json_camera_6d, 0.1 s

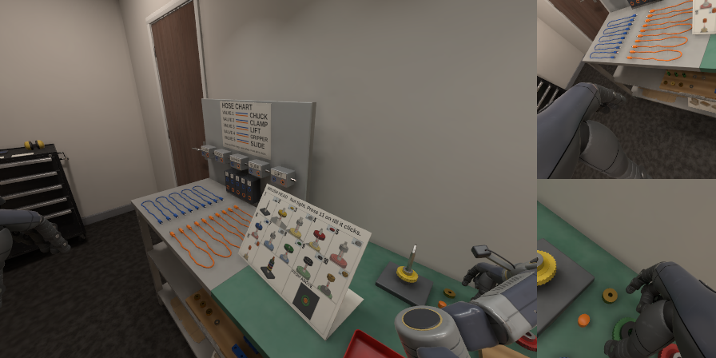R 562 319 613, -22 85 48, 54 -31 79, 48, tips 15 4 124, 15 89 126, 6 44 74, -10 40 66, -22 39 60. L -376 146 346, 0 93 37, 9 36 -93, 96, tips 15 12 123, 21 -106 124, 4 -106 125, -13 -107 122, -28 -104 102. Base. Camera 595, 0 -93 -37
{"right": {"position": [0.562, 0.319, 0.613], "rotation": [-0.816, -0.428, 0.389, 0.535, -0.307, 0.787], "gripper": 0.048, "thumb": [0.015, 0.004, 0.124], "index": [0.015, 0.089, 0.126], "middle": [0.006, 0.044, 0.074], "ring": [-0.010, 0.040, 0.066], "little": [-0.022, 0.039, 0.060]}, "left": {"position": [-0.376, 0.146, 0.346], "rotation": [0.996, -0.035, 0.085, 0.092, 0.364, -0.927], "gripper": 0.096, "thumb": [0.015, 0.012, 0.123], "index": [0.021, -0.106, 0.124], "middle": [0.004, -0.106, 0.125], "ring": [-0.013, -0.107, 0.122], "little": [-0.028, -0.104, 0.102]}, "base": [0.000, 0.000, 0.000]}

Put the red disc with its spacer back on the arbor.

{"right": {"position": [0.605, 0.336, 0.584], "rotation": [-0.816, -0.427, 0.390, 0.536, -0.308, 0.786], "gripper": 0.047, "thumb": [0.015, 0.004, 0.124], "index": [0.015, 0.089, 0.126], "middle": [0.006, 0.044, 0.074], "ring": [-0.010, 0.040, 0.066], "little": [-0.022, 0.039, 0.060]}, "left": {"position": [-0.376, 0.146, 0.346], "rotation": [0.996, -0.034, 0.086, 0.092, 0.363, -0.927], "gripper": 0.096, "thumb": [0.015, 0.012, 0.123], "index": [0.021, -0.106, 0.124], "middle": [0.004, -0.106, 0.125], "ring": [-0.013, -0.107, 0.122], "little": [-0.028, -0.104, 0.102]}, "base": [0.000, 0.000, 0.000]}
